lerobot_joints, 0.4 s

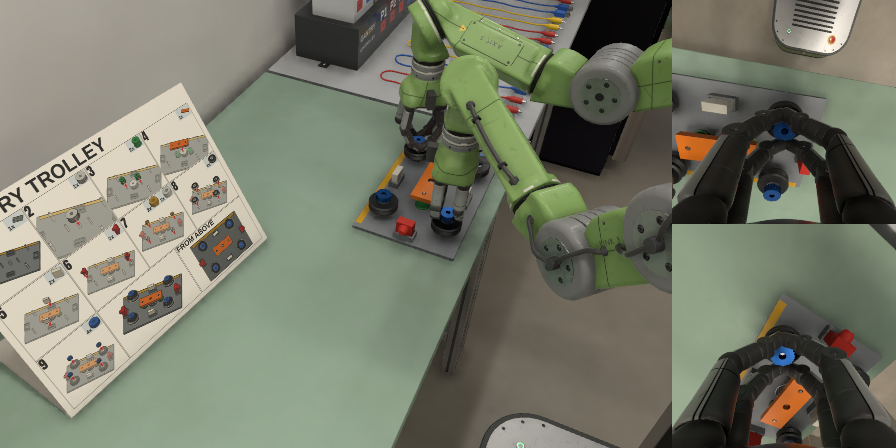R joints 11 -2 48 53 138 123 -86, 523 -286 53, 0 0 -100, -84 -54 0, 0, tips 19 -5 145, 18 2 144, -18 2 144, -18 -4 145. L joints -44 12 14 81 129 136 91, 404 -111 55, 0 0 -100, -14 99 0, 0, tips 20 2 145, 18 -4 147, -18 -1 144, -18 5 146. Torso joints 817. Base. Camera 235 685 785, 31 -65 -69, -90 -44 0
{"right_j1.pos": 11.3, "right_j2.pos": -1.9, "right_j3.pos": 47.9, "right_j4.pos": 53.0, "right_j5.pos": 137.6, "right_j6.pos": 122.7, "right_j7.pos": -86.5, "right_grip.pos": 0, "right_thumb_x.pos": 19.5, "right_thumb_y.pos": -4.5, "right_thumb_z.pos": 145.1, "right_index_x.pos": 18.4, "right_index_y.pos": 2.0, "right_index_z.pos": 144.5, "right_middle_x.pos": -18.4, "right_middle_y.pos": 2.3, "right_middle_z.pos": 144.4, "right_ring_x.pos": -18.4, "right_ring_y.pos": -3.6, "right_ring_z.pos": 145.3, "left_j1.pos": -43.6, "left_j2.pos": 11.9, "left_j3.pos": 14.3, "left_j4.pos": 80.7, "left_j5.pos": 129.1, "left_j6.pos": 136.0, "left_j7.pos": 90.7, "left_grip.pos": 0, "left_thumb_x.pos": 19.7, "left_thumb_y.pos": 2.1, "left_thumb_z.pos": 145.0, "left_index_x.pos": 18.4, "left_index_y.pos": -4.3, "left_index_z.pos": 146.8, "left_middle_x.pos": -18.4, "left_middle_y.pos": -1.1, "left_middle_z.pos": 144.5, "left_ring_x.pos": -18.4, "left_ring_y.pos": 5.0, "left_ring_z.pos": 145.7, "t1.pos": 817.2, "forward.pos": 0.0, "left.pos": 0.0, "turn_left.pos": 0.0}

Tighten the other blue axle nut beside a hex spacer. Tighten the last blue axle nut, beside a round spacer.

{"right_j1.pos": 10.9, "right_j2.pos": 0.6, "right_j3.pos": 41.1, "right_j4.pos": 59.7, "right_j5.pos": 135.1, "right_j6.pos": 126.2, "right_j7.pos": -33.0, "right_grip.pos": 0, "right_thumb_x.pos": 18.4, "right_thumb_y.pos": 5.8, "right_thumb_z.pos": 139.8, "right_index_x.pos": 18.4, "right_index_y.pos": -12.9, "right_index_z.pos": 136.4, "right_middle_x.pos": -18.4, "right_middle_y.pos": -13.2, "right_middle_z.pos": 136.6, "right_ring_x.pos": -18.4, "right_ring_y.pos": 13.9, "right_ring_z.pos": 136.3, "left_j1.pos": -43.9, "left_j2.pos": 9.1, "left_j3.pos": 20.2, "left_j4.pos": 76.8, "left_j5.pos": 129.9, "left_j6.pos": 134.5, "left_j7.pos": 36.2, "left_grip.pos": 0, "left_thumb_x.pos": 18.5, "left_thumb_y.pos": -7.8, "left_thumb_z.pos": 139.9, "left_index_x.pos": 18.4, "left_index_y.pos": 16.1, "left_index_z.pos": 135.5, "left_middle_x.pos": -18.4, "left_middle_y.pos": 13.4, "left_middle_z.pos": 136.6, "left_ring_x.pos": -18.4, "left_ring_y.pos": -13.4, "left_ring_z.pos": 135.8, "t1.pos": 817.4, "forward.pos": -0.1, "left.pos": 0.0, "turn_left.pos": 0.0}
